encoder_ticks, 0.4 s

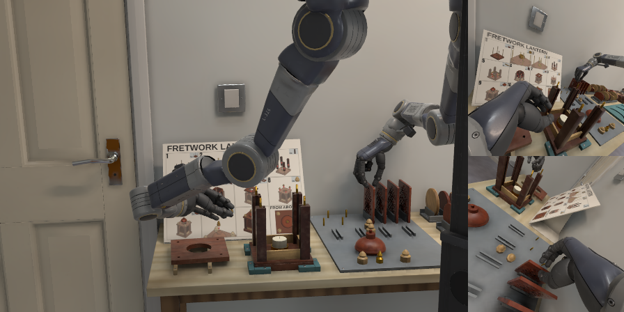R joints 36 40 -8 45 42 -86 -94, 528 -364 124, 0 0 -100, 49 87 0, 12, tips 15 33 124, 24 61 126, 6 60 125, -10 40 66, -22 39 60. L joints 21 39 11 24 62 -94 -60, 502 166 146, -36 -79 -49, -83 51 -22, 11, tips 15 -34 124, 21 -60 126, 4 -60 125, -12 -60 122, -28 -62 109. Torso joints 770. Base. Camera -661 887 581, 82 -53 -21, -54 -84 -3
2460,2506,1959,2555,2528,1065,976,12,15,33,124,24,61,126,6,60,125,-10,40,66,-22,39,60,2291,2487,2176,2316,2758,974,1366,11,15,-34,124,21,-60,126,4,-60,125,-12,-60,122,-28,-62,109,770,0,0,2048

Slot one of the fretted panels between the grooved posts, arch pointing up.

2459,2504,1960,2531,2529,1086,959,12,15,33,124,24,61,126,6,60,125,-10,40,66,-22,39,60,2291,2487,2176,2316,2758,973,1365,10,15,-34,124,21,-60,126,4,-59,126,-12,-60,122,-28,-62,109,770,0,0,2048
